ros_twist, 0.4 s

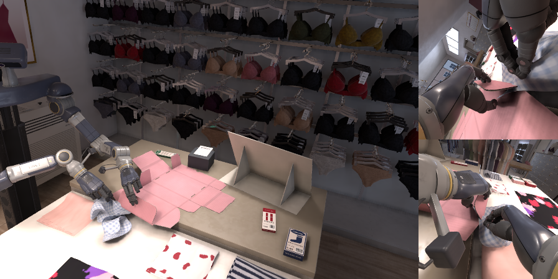R 612 -21 30, 23 36 -90, 95 -26 14, 0, tips 18 65 118, 25 68 125, 4 67 124, -10 43 56, -22 42 51. L 731 22 32, 53 -7 -85, -57 71 -42, 52, tips 16 -19 125, 23 -82 126, 6 -90 125, -10 -40 63, -21 -40 57. Base. Camera 1460 -784 820, -40 82 -41, 88 46 7

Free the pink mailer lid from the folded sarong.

right_twist: {linear: {x: -0.001, y: 0.000, z: 0.001}, angular: {x: 0.00, y: 0.00, z: 0.00}}
right_gripper: {position: 0.000}
right_thumb: {thumb_x: 0.000, thumb_y: 0.000, thumb_z: 0.000}
right_index: {index_x: 0.000, index_y: 0.000, index_z: 0.000}
right_middle: {middle_x: 0.000, middle_y: 0.000, middle_z: 0.000}
right_ring: {ring_x: 0.000, ring_y: 0.000, ring_z: 0.000}
right_little: {little_x: 0.000, little_y: 0.000, little_z: 0.000}
left_twist: {linear: {x: -0.002, y: -0.013, z: -0.007}, angular: {x: 0.00, y: 0.01, z: -0.26}}
left_gripper: {position: 0.081}
left_thumb: {thumb_x: -0.002, thumb_y: 0.049, thumb_z: -0.003}
left_index: {index_x: 0.001, index_y: -0.023, index_z: -0.001}
left_middle: {middle_x: 0.000, middle_y: -0.017, middle_z: 0.000}
left_ring: {ring_x: 0.000, ring_y: 0.000, ring_z: 0.005}
left_little: {little_x: 0.000, little_y: 0.000, little_z: 0.005}
cmd_vel: {linear: {x: 0.000, y: 0.000}, angular: {z: 0.000}}
